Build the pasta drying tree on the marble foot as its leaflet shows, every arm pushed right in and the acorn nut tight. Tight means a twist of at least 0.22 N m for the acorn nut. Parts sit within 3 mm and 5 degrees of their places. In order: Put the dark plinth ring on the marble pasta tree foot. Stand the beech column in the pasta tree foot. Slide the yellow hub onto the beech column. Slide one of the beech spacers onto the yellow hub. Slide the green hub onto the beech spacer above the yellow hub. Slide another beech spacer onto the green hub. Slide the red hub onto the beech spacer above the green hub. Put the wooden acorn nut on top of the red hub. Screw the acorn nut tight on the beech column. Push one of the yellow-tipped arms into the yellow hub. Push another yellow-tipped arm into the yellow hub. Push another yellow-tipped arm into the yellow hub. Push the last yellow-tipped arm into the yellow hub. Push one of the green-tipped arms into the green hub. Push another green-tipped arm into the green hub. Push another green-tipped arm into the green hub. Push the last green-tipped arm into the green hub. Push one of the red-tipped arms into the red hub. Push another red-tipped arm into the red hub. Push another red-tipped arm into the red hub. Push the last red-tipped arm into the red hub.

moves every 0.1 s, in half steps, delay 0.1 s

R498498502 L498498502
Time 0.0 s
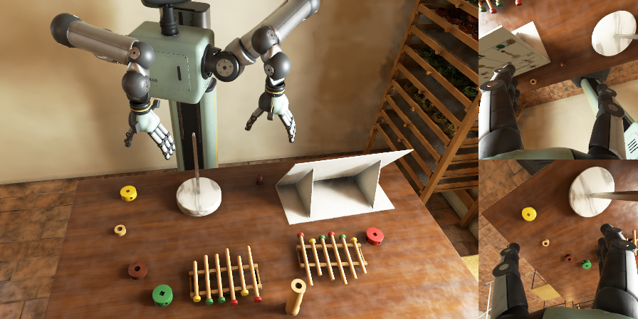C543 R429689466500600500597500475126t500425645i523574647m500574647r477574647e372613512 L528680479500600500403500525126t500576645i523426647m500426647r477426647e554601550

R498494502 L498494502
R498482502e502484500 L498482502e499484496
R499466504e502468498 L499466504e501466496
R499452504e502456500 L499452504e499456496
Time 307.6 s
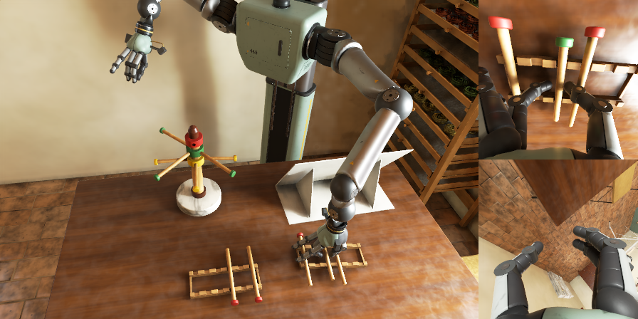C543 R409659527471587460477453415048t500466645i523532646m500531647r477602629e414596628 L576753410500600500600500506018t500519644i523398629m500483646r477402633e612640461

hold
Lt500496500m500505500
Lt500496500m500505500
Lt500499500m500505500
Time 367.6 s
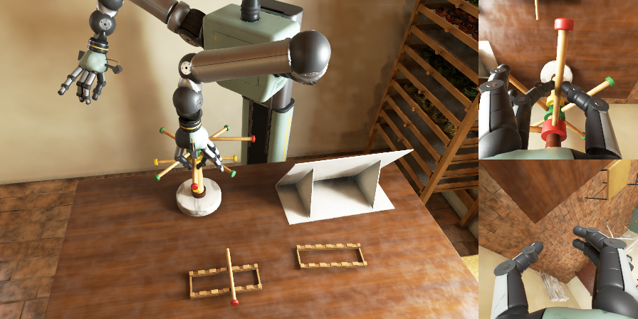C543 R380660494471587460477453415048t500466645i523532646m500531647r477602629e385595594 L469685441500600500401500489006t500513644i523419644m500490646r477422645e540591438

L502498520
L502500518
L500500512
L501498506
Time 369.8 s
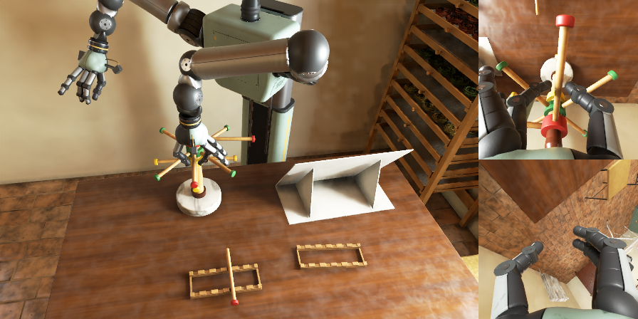C543 R380660494471587460477453415048t500466645i523532646m500531647r477602629e385595594 L468684445500600500401500489020t500520645i523400631m500482646r477403633e540591438

L506460499
L513460485
L519470470e519476513
L526484456e521474514
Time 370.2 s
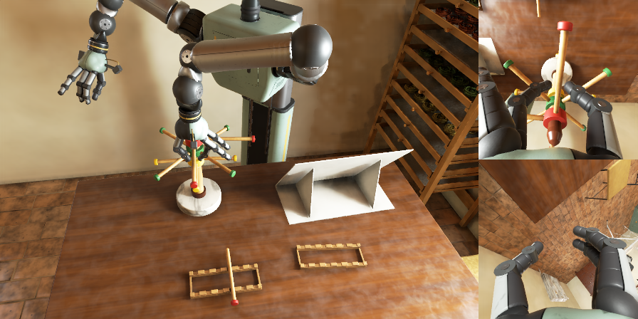C543 R380660494471587460477453415048t500466645i523532646m500531647r477602629e385595594 L470678443500600500401500489019t500519645i523398630m500482646r477398629e543587440

L532494445e524488506
L539504429500498500500e529506492
L546510413e530514488
L553518406e531526480
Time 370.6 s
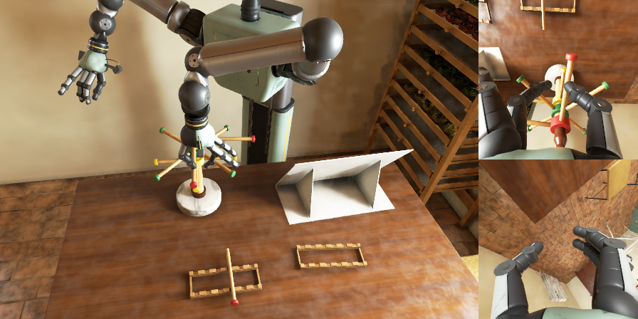C543 R380660494471587460477453415048t500466645i523532646m500531647r477602629e385596594 L476677429500600500401500489019t500519645i523398629m500482646r477398629e550586440

L553528406498498500500
L550546411
L545562418
L541578427500498500500
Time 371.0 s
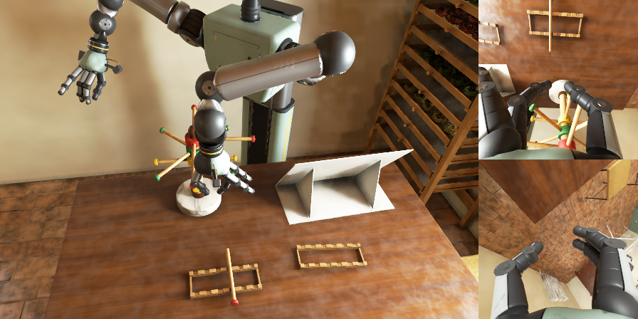C543 R380659494471587460477453415048t500466645i523532646m500531647r477602629e385596594 L487685409500600500401500488019t500519645i523398629m500482646r477398629e555594435

L535590438e506568466
L531598449498498500500e505580464
L524602459e504586467
L520608468498498500500e499586472
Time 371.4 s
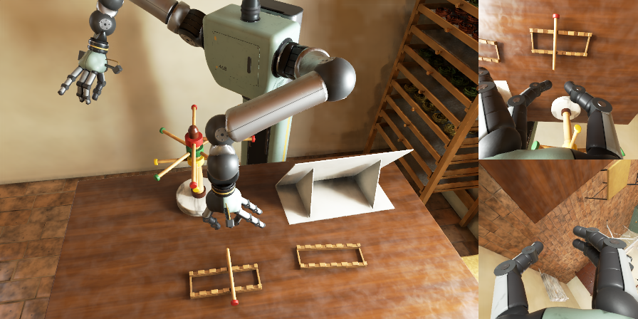C543 R380660494471587460477453415048t500466645i523532646m500531647r477602629e385595594 L494705396500600501401500487019t500519645i523398629m500482646r477398629e556610428

L517610474e494582479
L514604479e491572485
L509592484e490566490
L506574491498498500500e488560492
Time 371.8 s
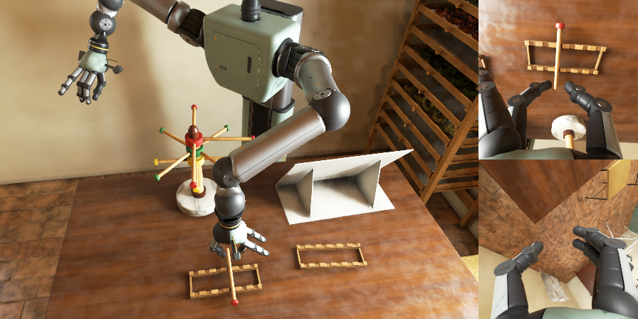C543 R380660494471587460477453415048t500466645i523532646m500531647r477602629e385596594 L497729390500600501401501486019t500519645i523398629m500482646r477398629e554626424

L505554495e487548496
L502526498e495522497
Le498508498
hold
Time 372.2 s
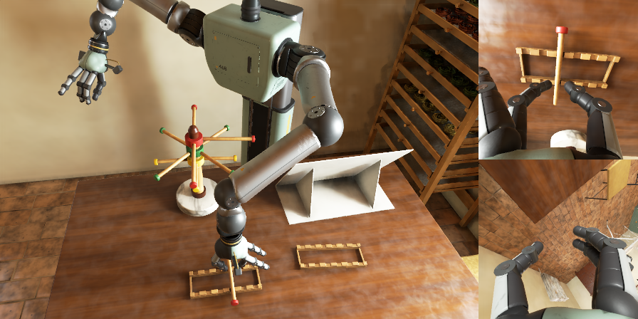C543 R380659494471587460477453415048t500466645i523532646m500531647r477602629e385595594 L498739388500600500401500485019t500519645i523398629m500482646r477398629e554632423

hold
L502498502
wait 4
L500498502
hold
L500498502
hold
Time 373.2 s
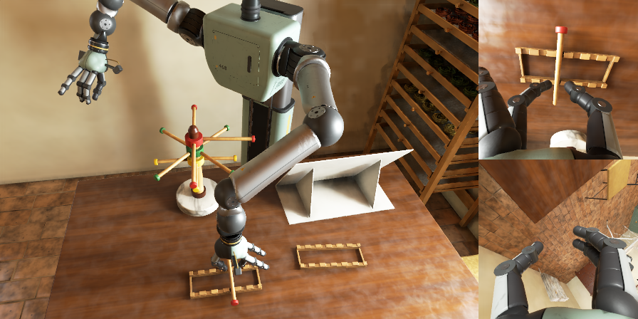C543 R380660494471587460477453415048t500466645i523532646m500531647r477602629e385595594 L498738388500600500401500485019t500519645i523398629m500482646r477398629e554632423

hold
L501514504
L503532504
L503540504
L503536504
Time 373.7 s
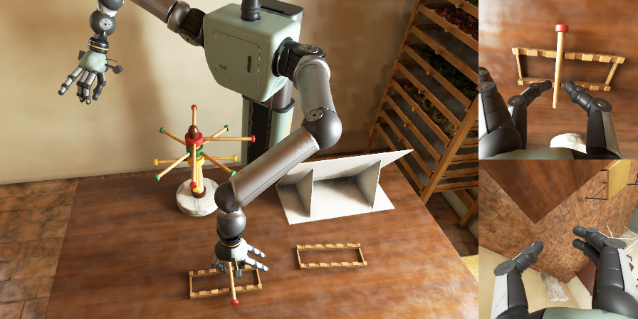C543 R380660494471587460477453415048t500466645i523532646m500531647r477602629e385595594 L498744389500600500401500485019t500519645i523398629m500482646r477398629e552635423

L501532504
L501530504
L501526504
L503524504
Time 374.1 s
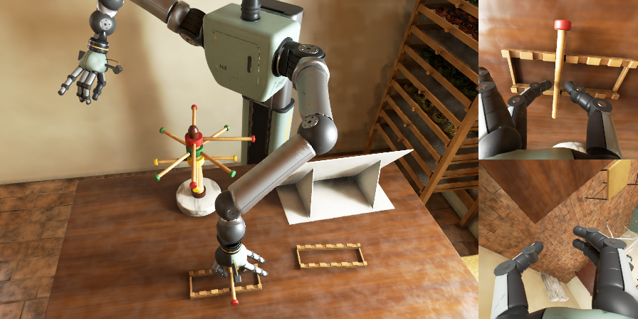C543 R380660494471587460477453415048t500466645i523532646m500531647r477602629e385595594 L498751389501600500401501485019t500519645i523398629m500482646r477398629e551639424

L502514502
hold
hold
hold
Lt500496500m500503500
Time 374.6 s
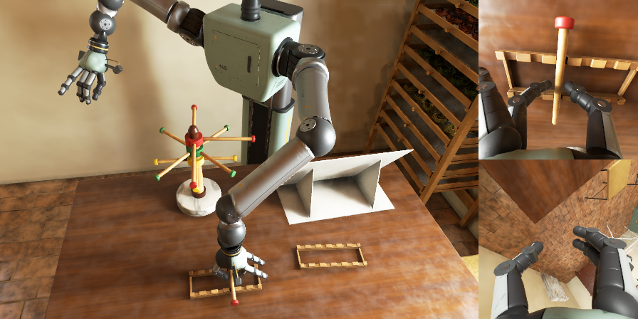C543 R380659494471587460477453415048t500466645i523532646m500531647r477602629e385595594 L498753389500600500401500485019t500519645i523398629m500482646r477398629e551640424

L500498500t500495500m500504500
Lt500495500m500504500
Lt500495500m500504500
Lt500495500m500504500
Lt500499500m500505500
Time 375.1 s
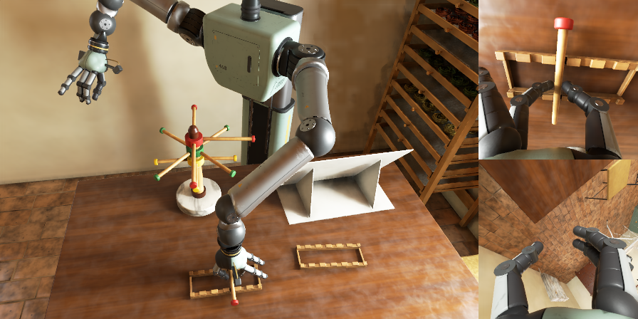C543 R380660494471587460477453415048t500466645i523532646m500531647r477602629e385595594 L498753389500600500401500485010t500514645i523398629m500486647r477398629e550640424

Lt500497499m500504499
Lt500494497i500502502m500510496r500504503
Lt500489495i500506505m500515493r500506505
Li500508507m500515493r500506505
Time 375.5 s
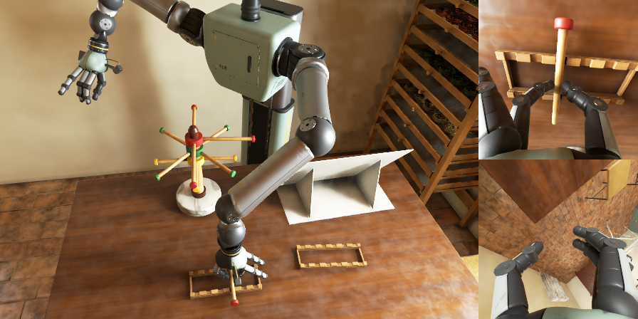C543 R380660494471587460477453415048t500466645i523532646m500531647r477602629e385595594 L498753389500600500401500485007t500513645i523398630m500488647r477400631e550640424

L500490502t500488495i500507506m500516493r500506505
L500472502i500506505r500506505
L500458500t500489496i500506504r500507505
L502454502r500507504
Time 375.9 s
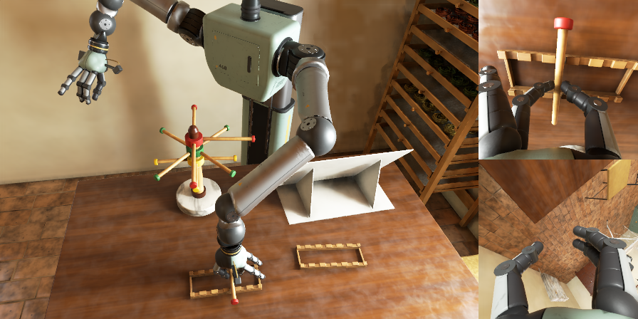C543 R380660494471587460477453415048t500466645i523532646m500531647r477602629e385595594 L498750389500600500401500485006t500512645i523407637m500488646r477406637e552638423

L502456502i500503502
L500460500i500505503r500505503
L500472500i500506503r500507504
L500486502
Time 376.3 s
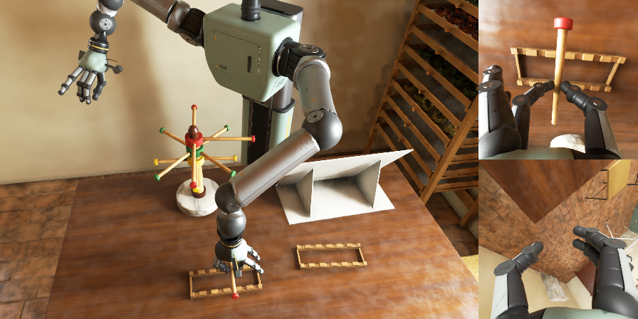C543 R380659494471587460477453415048t500466645i523532646m500531647r477602629e385595594 L498741389500600499401500485006t500512645i523412641m500488646r477413641e554633423

Li500504502
L502498502i500505502r500503501
hold
L490490502500504500500i500504502r500503501
L472476501500512500500
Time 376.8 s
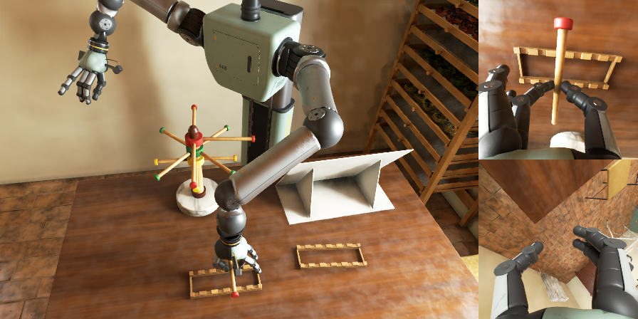C543 R380660494471587460477453415048t500466645i523532646m500531647r477602629e385595594 L498740389500600500401500485006t500512645i523420644m500488646r477420644e553633423

L451458501500522500500
L433444501500532500500
L417434504500544500500e422458515
L412430509500552500500
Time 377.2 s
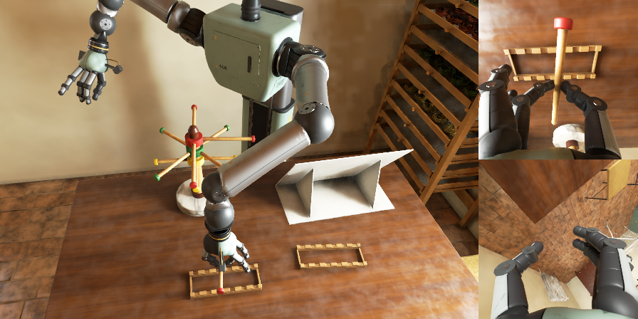C543 R380660494471587460477453415048t500466645i523532646m500531647r477602629e385595594 L485731389500600500400500505006t500512645i523421645m500488646r477422645e541626425

L411428511500556500500
L413428515500560500500
L412430521500564500500
L414430527500564500500
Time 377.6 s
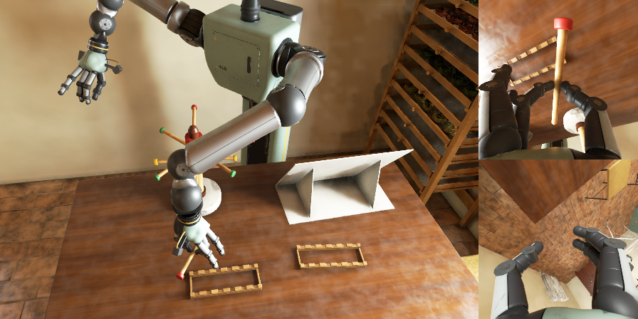C543 R380660494471587460477453415048t500466645i523532646m500531647r477602629e385595594 L466716391500600500412500547006t500512645i523421645m500488646r477422645e523618432

L417430533500564500500
L418432539500564502500
L422436548500562502500
L428438559500560500500
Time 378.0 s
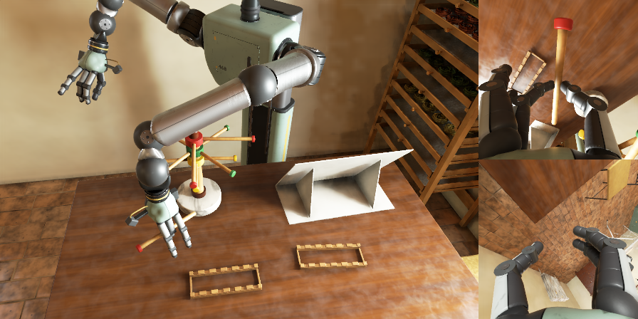C543 R380660494471587460477453415048t500466645i523532646m500531647r477602629e385595594 L447701399500600500444500583006t500512645i523421645m500488646r477422645e507610443

L434442570500554500500
L442448581500550500500
L453456591500540500500
L462462599500526502500
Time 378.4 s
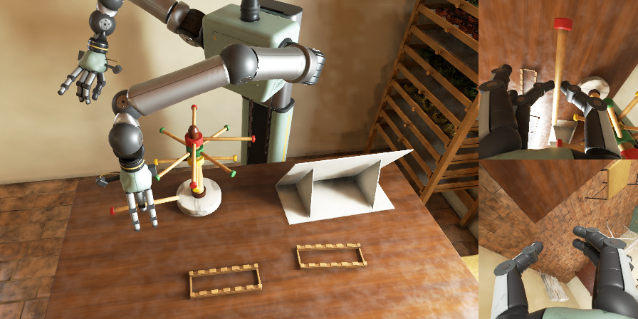C543 R380660494471587460477453415048t500466645i523532646m500531647r477602629e385595594 L432689415500600500480500598006t500512645i523421645m500488646r477422645e499602454

L475470603500514502500
L483478609
L490484616
L498490616
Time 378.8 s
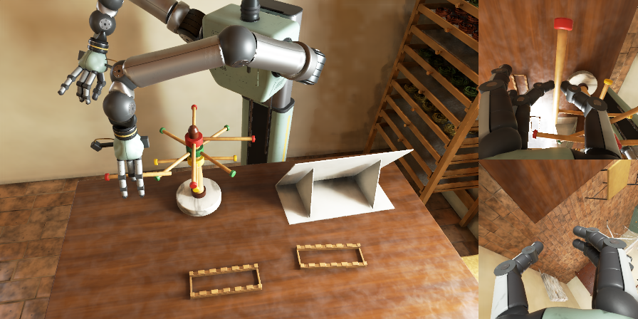C543 R380660494471587460477453415048t500466645i523532646m500531647r477602629e385595594 L426684438500600500490500599006t500512645i523421645m500488646r477422645e500595458

L506494613
L513498606
L515500587
L511500565
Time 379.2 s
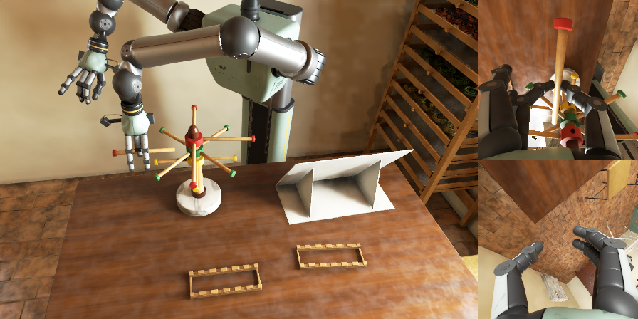C543 R380660494471587460477453415048t500466645i523532646m500531647r477602629e385595594 L427683461500600499489501599006t500512645i523421645m500488646r477422645e502591459

L508500541
hold
hold
L502498500
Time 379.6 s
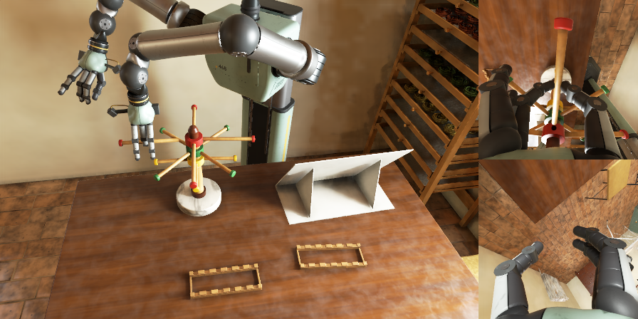C543 R380660494471587460477453415048t500466645i523532646m500531647r477602629e385595594 L428683468500600500489500599006t500512645i523421645m500488646r477422645e502591460

hold
hold
hold
hold
hold
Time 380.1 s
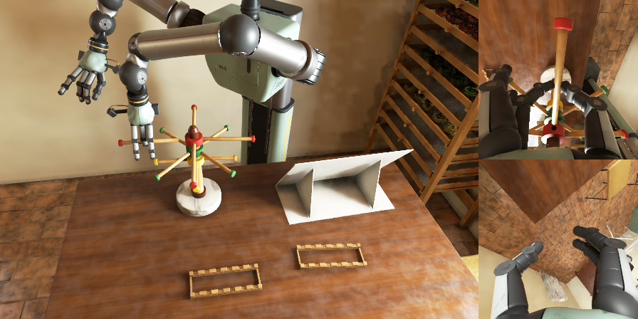C543 R380660494471587460477453415048t500466645i523532646m500531647r477602629e385595594 L428683468500600500489500599006t500512645i523421645m500488646r477422645e502591460

L506500499
hold
hold
L504498501500502500500
hold
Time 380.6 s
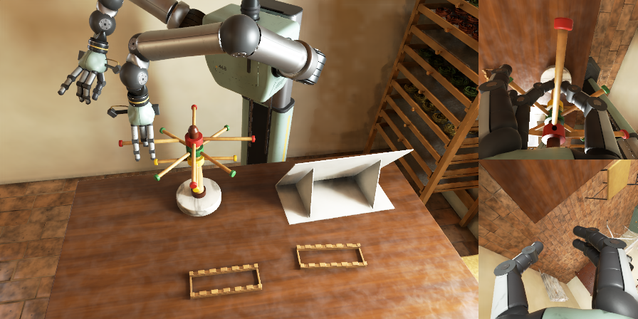C543 R380660494471587460477453415048t500466645i523532646m500531647r477602629e385595594 L428683468500600500489500599006t500512645i523421645m500488646r477422645e502591459

hold
L509498502
L515498503
L519498502
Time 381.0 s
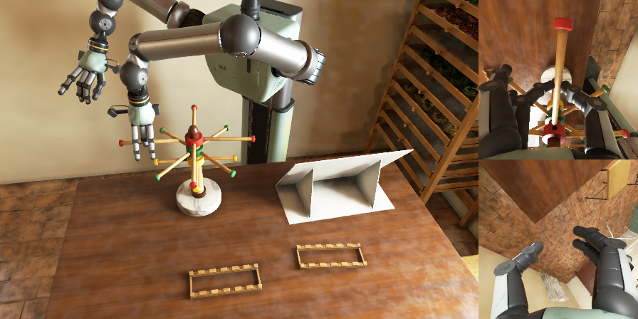C543 R380660494471587460477453415048t500466645i523532646m500531647r477602629e385595594 L429683468500600500490500600006t500512645i523421645m500488646r477422645e503591459

L517498503
hold
hold
L502498502
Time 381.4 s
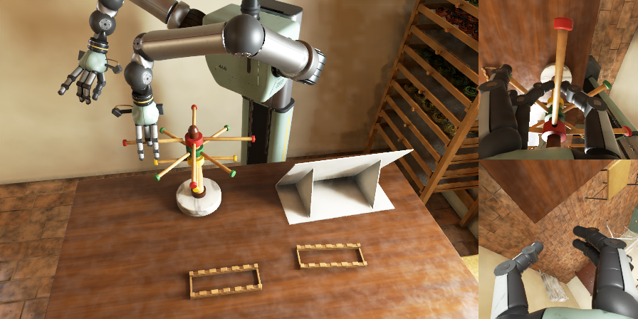C543 R380660494471587460477453415048t500466645i523532646m500531647r477602629e385595594 L431683469500600500490500600006t500512645i523421645m500488646r477422645e504591458

hold
hold
hold
L507498503
L511496504
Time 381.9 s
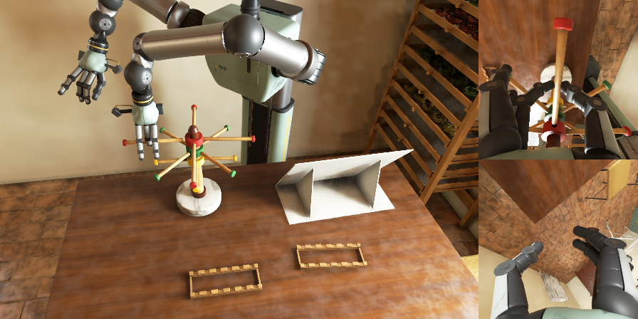C543 R380660494471587460477453415048t500466645i523532646m500531647r477602629e385595594 L431683469500600500490500600006t500512645i523421645m500488646r477422645e504590458

L515496503
L517498503
L513500502
hold
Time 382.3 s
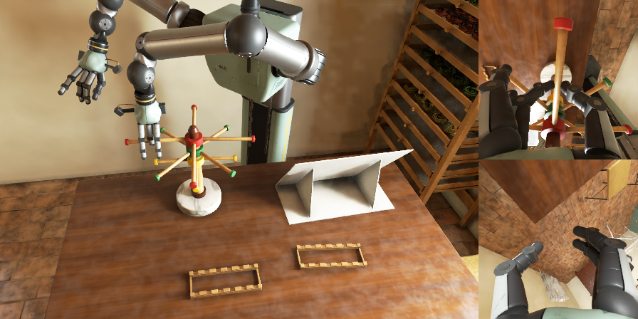C543 R380660494471587460477453415048t500466645i523532646m500531647r477602629e385595594 L434683469500600500490500600006t500512645i523421645m500488646r477422645e506590456

hold
hold
hold
hold
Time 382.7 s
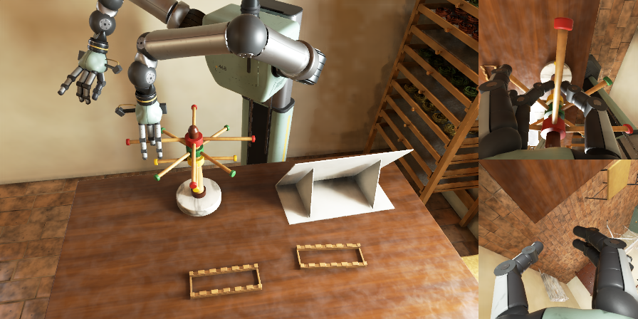C543 R380660494471587460477453415048t500466645i523532646m500531647r477602629e385595594 L434683469500600500490500600006t500512645i523421645m500488646r477422645e506590456

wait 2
L511498502t500490496i500501500m500517492
L519500502
L523500502
L521500502
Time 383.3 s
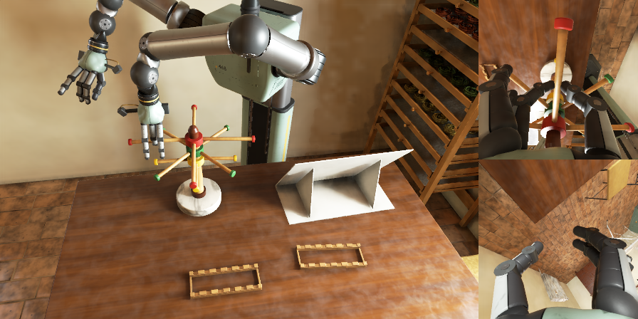C543 R380660494471587460477453415048t500466645i523532646m500531647r477602629e385595594 L436683470500600500490500600006t500512645i523423645m500488646r477422645e508590455

L513498502
hold
hold
hold
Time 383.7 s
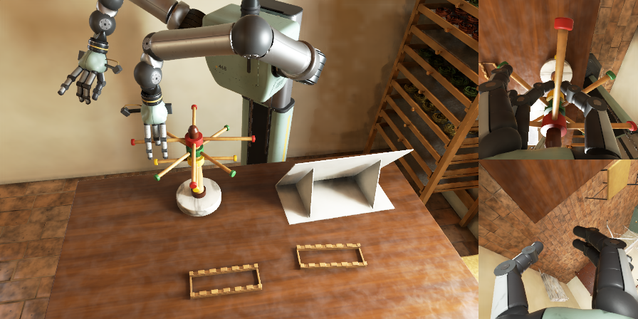C543 R380660494471587460477453415048t500466645i523532646m500531647r477602629e385595594 L437683470500600500490500600006t500512645i523422645m500488646r477422645e509590454

hold
Lt500495498m500509497
Lt500499500m500501500
Lt500501500m500499500
hold
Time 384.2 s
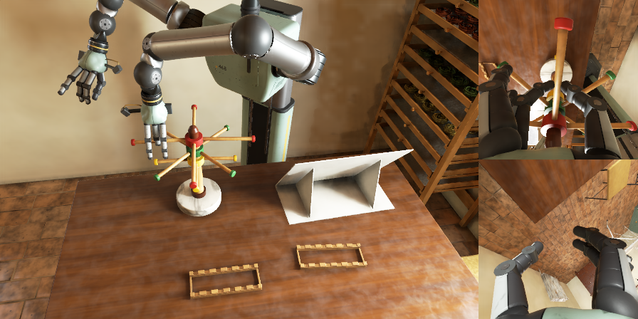C543 R380660494471587460477453415048t500466645i523532646m500531647r477602629e385595594 L438683470500600500490500600009t500513645i523422645m500486647r477422645e509590454

Lt500501499m500500499
Lt500501499m500499499
Lt500506500i500498499m500495500r500498499
Lt500510500i500488494m500491500r500488494
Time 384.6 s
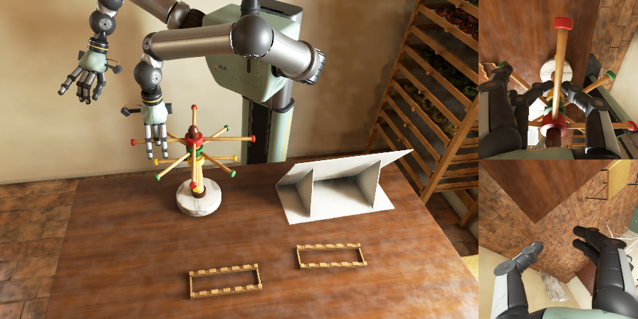C543 R380660494471587460477453415048t500466645i523532646m500531647r477602629e385595594 L438683470500600500490500600012t500515645i523422645m500485646r477422645e509590454

Lt500512500i500483491m500489500r500486492
Lt500512500i500484490m500489500r500486492
Lt500512500i500487491m500489500r500487491
Lt500512500i500491493m500489500r500489492
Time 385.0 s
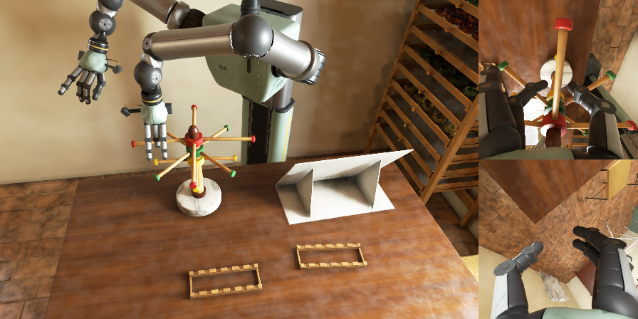C543 R380660494471587460477453415048t500466645i523532646m500531647r477602629e385595594 L438683470500600500490500600038t500528645i523405635m500472647r477405636e509590454

Lt500512500i500493494m500489500
Lm500493500r500496496
hold
Lr500498498
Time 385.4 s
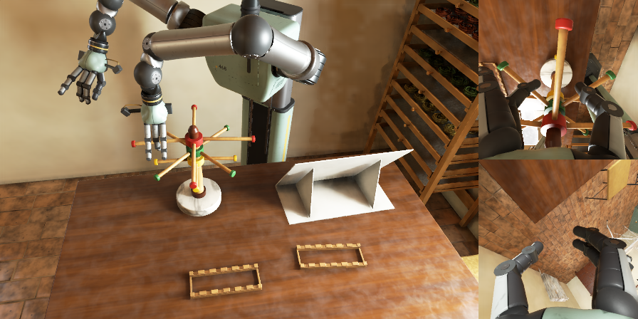C543 R380660494471587460477453415048t500466645i523532646m500531647r477602629e385595594 L438683470500600500490500600058t500538645i523401632m500463647r477400632e509590454

Li500497498r500496496
Lr500496496
Li500496496r500496496
Li500498498
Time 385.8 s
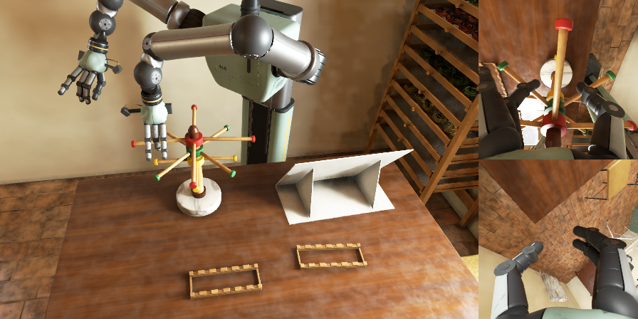C543 R380660494471587460477453415048t500466645i523532646m500531647r477602629e385595594 L438683470500600500490500600059t500539645i523399630m500463647r477400632e509590454

L504488501
L504468501
L511456494
L521456484496500503500
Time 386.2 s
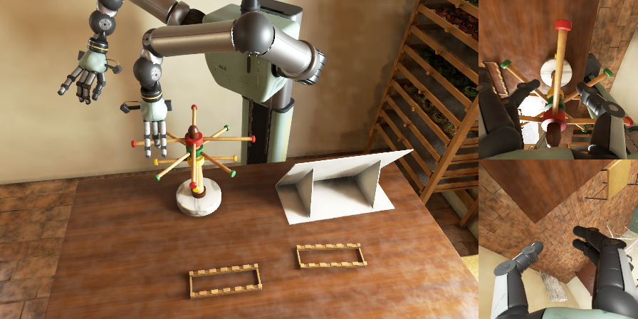C543 R380660494471587460477453415048t500466645i523532646m500531647r477602629e385595594 L438678469500600500490500600059t500539645i523398629m500463647r477400632e511587455

L531466473494500503500
L538474466495500505500
L547480458493500505500
L555480448489500506500
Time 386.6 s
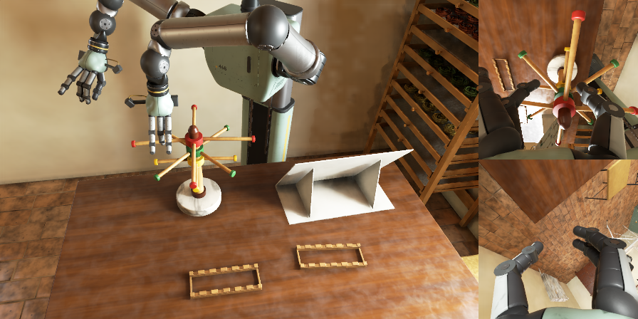C543 R380660494471587460477453415048t500466645i523532646m500531647r477602629e385595594 L446672462496600496490504599059t500539645i523397629m500462647r477400632e521583452

L567478436487498509500
L578474428486500511500
L584476420482500512500
L588480418480500512500
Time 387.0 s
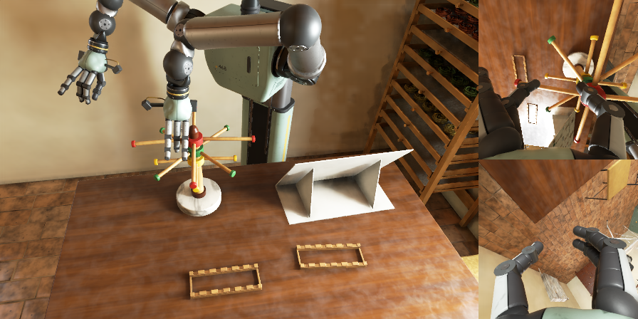C543 R380660494471587460477453415048t500466645i523532646m500531647r477602629e385595594 L461667446488598485489514598059t500539645i523397629m500462647r477400632e541580446

L588482418480500514500
L586482420482500514500
L586482420482500512500
L586482420482500512500
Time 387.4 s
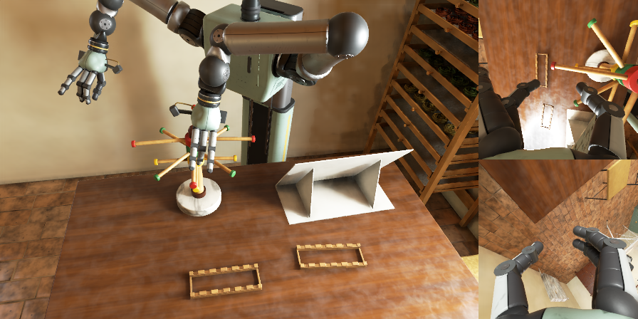C543 R380660494471587460477453415048t500466645i523532646m500531647r477602629e385596594 L479663428479593471487526596059t500539645i523398629m500462647r477400632e567584442

L583482423482500512500
L579484425485498509500e595540504
L567486436489498506500e575534508
L550490452491500504500e554530506
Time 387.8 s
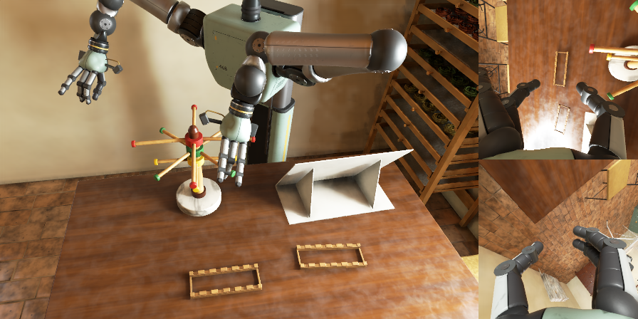C543 R380659494471587460477453415048t500466645i523532646m500531647r477602629e385596594 L495660412472588462485535592059t500539645i523398629m500462647r477400632e588593443

L529492472494500503500e531520502
L512494489
hold
hold
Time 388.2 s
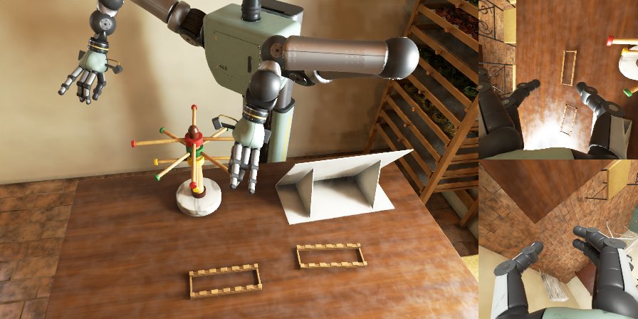C543 R380659494471587460477453415048t500466645i523532646m500531647r477602629e385595594 L499659408470587460484537592059t500539645i523398629m500462647r477400632e593596443

hold
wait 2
L499498504
hold
hold
